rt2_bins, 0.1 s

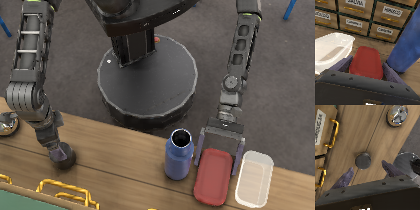R 512 -557 111, 0 1 -100, -99 15 0, 100. L 789 -171 19, 65 -65 -39, -71 -71 0, 106. Camera 984 -481 1024, -41 23 -88, 49 87 -1

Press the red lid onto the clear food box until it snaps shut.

0 128 128 128 128 128 128 23 128 128 128 128 128 128 26
